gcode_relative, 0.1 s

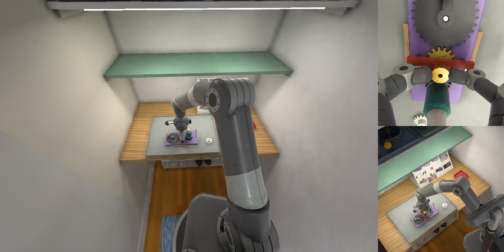R 547 316 62, 0 0 -100, 96 28 0, 21, tips 0 -24 157, 30 109 168, 0 20 159, -30 110 169. Base. Camera 16 171 786, 65 12 -75, 18 -98 0

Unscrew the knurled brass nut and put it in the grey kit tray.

G91 G1 X0.0 Y0.0 Z0.0 A0.1 B0.0 C10.3 S5.8
M100 (thumb) 0.0 -1.0 0.6
M100 (middle) 0.0 1.8 0.8
M100 (ring) 0.0 -1.0 0.0
